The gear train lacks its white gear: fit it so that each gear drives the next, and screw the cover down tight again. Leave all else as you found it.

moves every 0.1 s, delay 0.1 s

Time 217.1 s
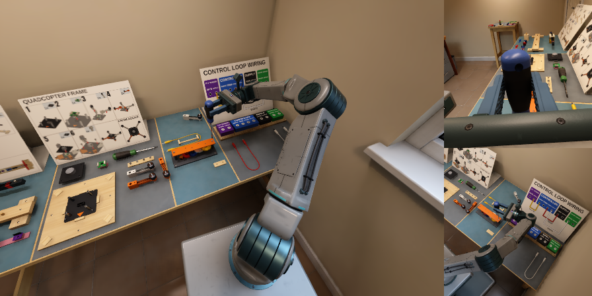C548 R486602389417507445445501583033e564563345

R500507496
R500506500
R499505503
R499505504
R500505502
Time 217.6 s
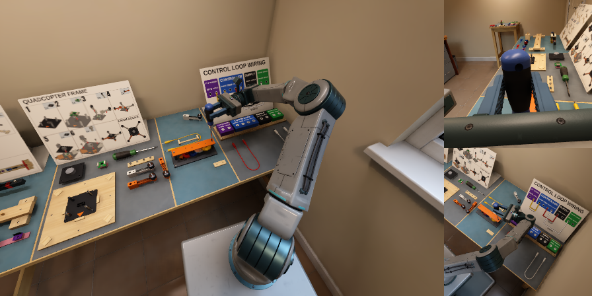C548 R486605388417506444444500583033e565564346

R501504500
R500504499
hold
hold
R500504500500500499500
R500504500500501499500
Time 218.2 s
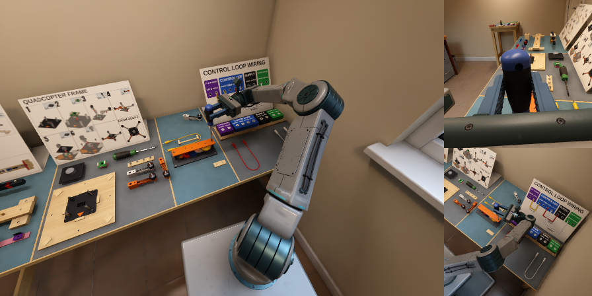C548 R486606388417506444444500583033e564565347

R499503501500506499500
R498503502500513499500
R498502502500518500500e515484479
R499502502500519500500
R499502503500519499500
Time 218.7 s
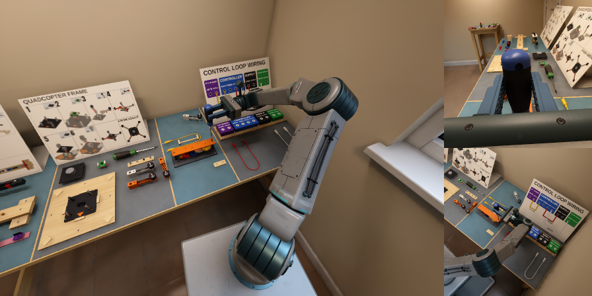C548 R485606389408506461461499592033e568561342

R499502503500520499500
R500502503500520499500
R501502504499520499500
R501502504499520499500
R501502504499520499500
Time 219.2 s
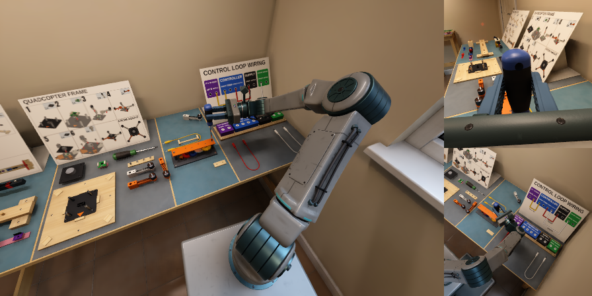C548 R484606390400506493493500600033e573552330

R501502503500520499500e506487477
R501502504499521499500
R502502503499521499500
R502502503499520499500
R502502503499520500500
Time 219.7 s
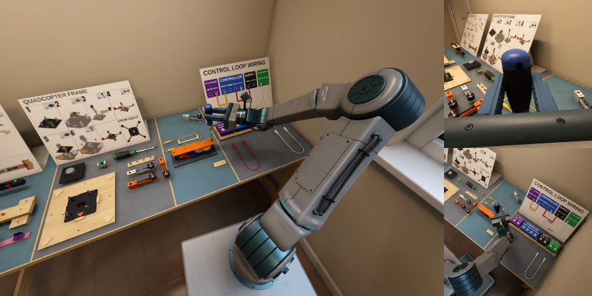C548 R485606391404506526526499596033e575546319

R502501503499521500500
R502501503499521500500
R502501503499521500500
R502501503499521500500
R502501503499521500500
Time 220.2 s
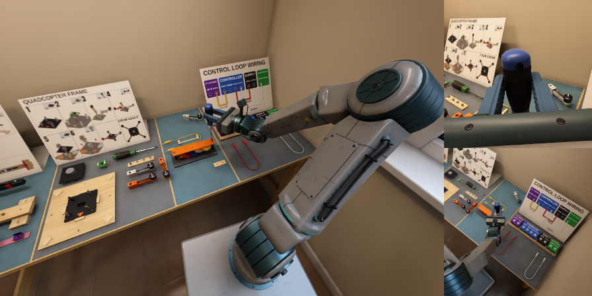C548 R485606393418506556556500583033e572540312

R502502502499515500500
R502502501499508500500
hold
hold
R500497500500499499500
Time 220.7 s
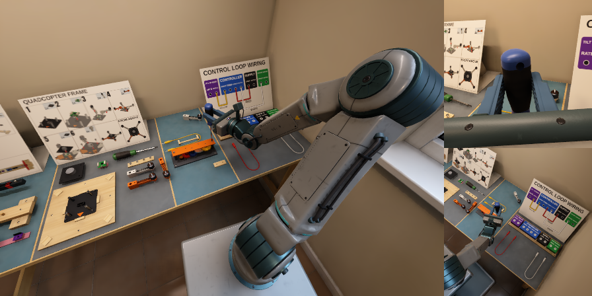C548 R486606393427506568568500573034e564535310

R500493500500497499500e504499493
R500486500500497500500
R499481500500498499500
R493475503498497497500
R486471506495495493500
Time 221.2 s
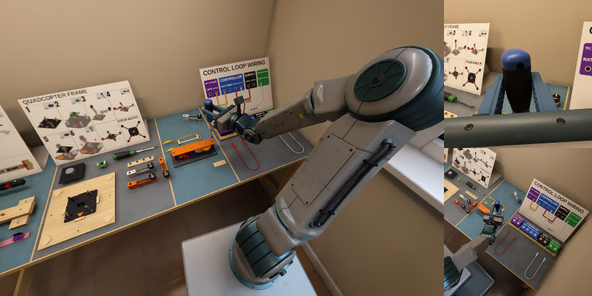C548 R485601393425508565565500576034e564533305

R481481509491492489500
R478494511489490484500
R478501513488489483500e485498509
R478503513488489481500e466493511
R477505510489489480500e458493514
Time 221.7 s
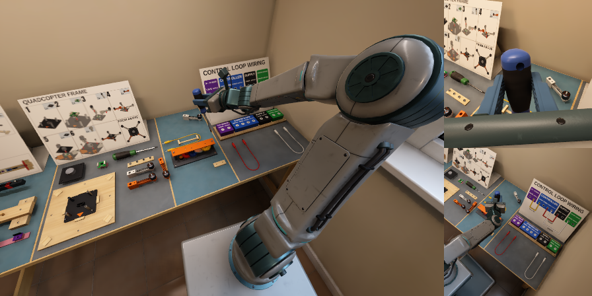C548 R475595399420536548552500585034e556528301

R478505510490489480500
R479507512490488479500
R477512514490487476500
R475517515491484474500
R472525516493480472500
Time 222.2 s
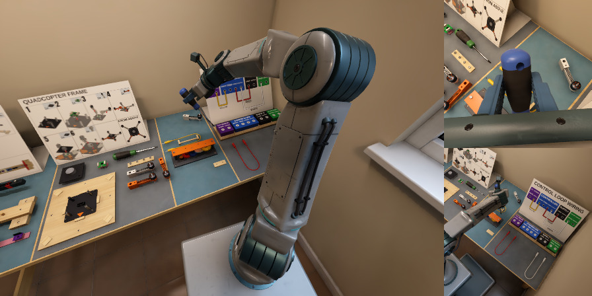C548 R463599405434572522531500595034e539529313

R470533519495476471500
R470539520498474470500
R472541520501473470500
R474541519504473471500
R476543519505475473500
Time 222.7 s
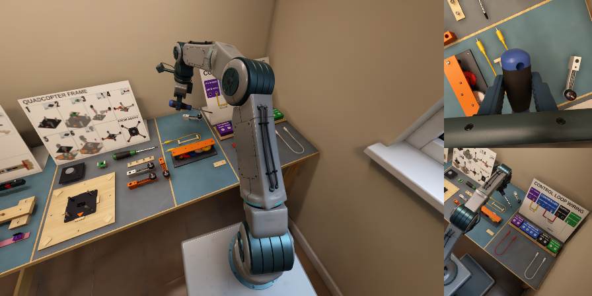C548 R449617414475597497486500599034e515548341

R482547514505482481500
R488551509504489489500
R496552504
R498551501e500516510
R500548500
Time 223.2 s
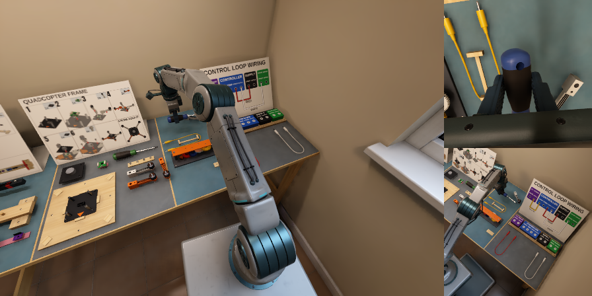C548 R442642420500600500464500593034e495567350

R501542500
R500531500
R500520500
R500512500
R500509499
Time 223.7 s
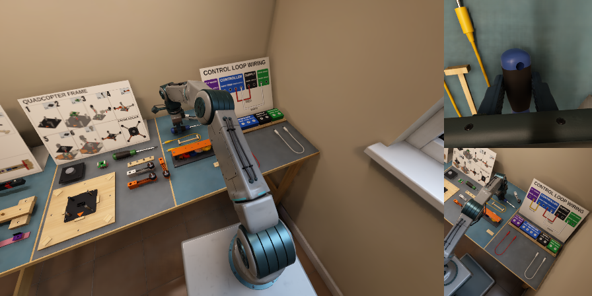C548 R442659420499600500464500593034e495573354

R500506500
R500502500
hold
hold
R500501500500500500523
hold
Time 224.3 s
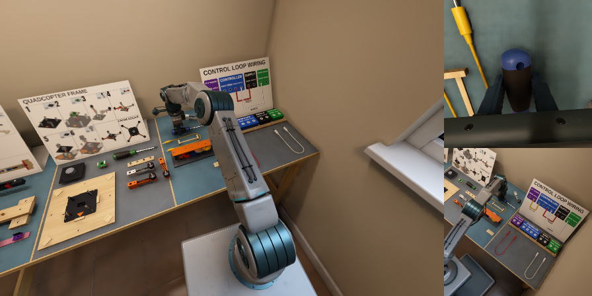C548 R442661420499600500464500593034e495573354

hold
hold
R500496500
R500487500
R500475500
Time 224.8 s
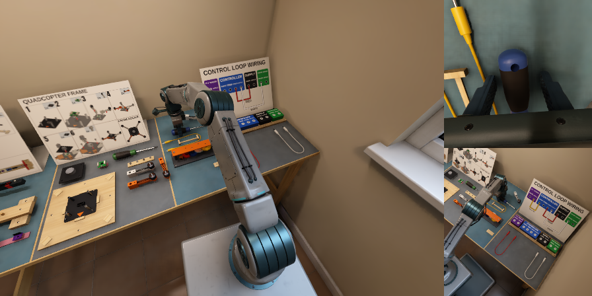C548 R442661419500600500464500593057e495573354

R501462500
R501454500
R501451499
R500453499
R500462500
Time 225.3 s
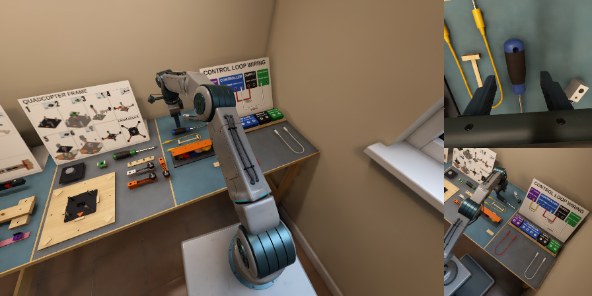C548 R442642420499600500464499593057e496567351

R500473500
R500487500
R500495500
hold
R500500500
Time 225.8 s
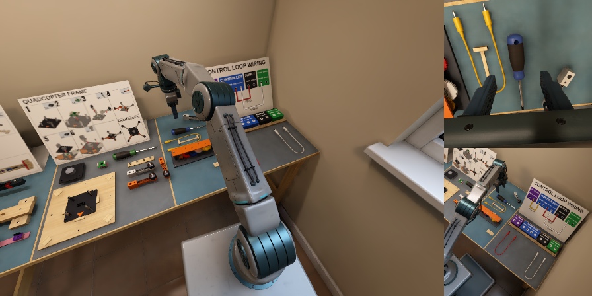C548 R442630420499600500464500593057e495564349

hold
hold
hold
hold
hold
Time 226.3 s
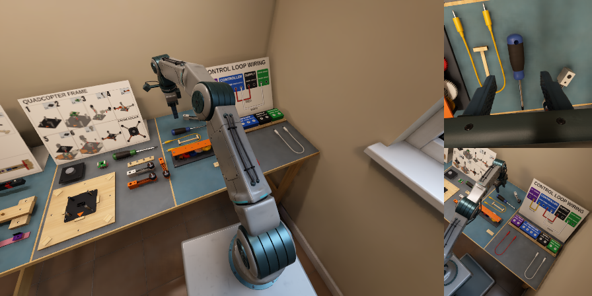C548 R442630420499600500464500593057e495564349

hold
hold
hold
hold
hold
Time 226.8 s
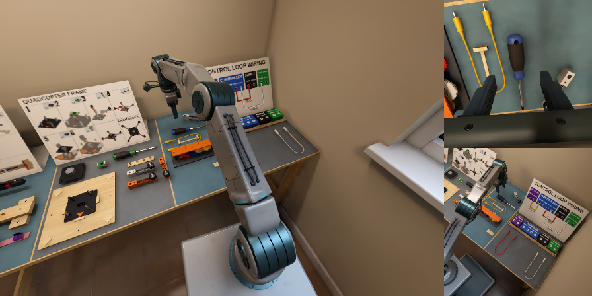C548 R442630420499600500464500593057e495564349

done
